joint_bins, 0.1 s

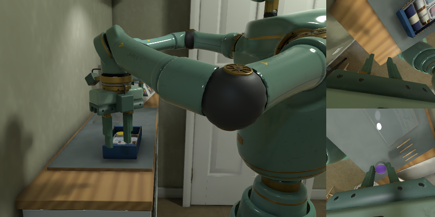R joints 113 57 -109 93 -114 96 -60, 533 -353 87, 0 0 -100, 91 -42 0, 33. L joints 88 47 -69 101 129 -129 46, 520 249 117, 0 0 -100, -79 -62 0, 37. Torso joints 252. Base. Camera 424 818 349, -1 -96 -26, -100 1 1

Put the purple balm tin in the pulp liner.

128 125 130 132 127 129 138 67 128 128 128 128 128 128 128 86 128 128 128 128
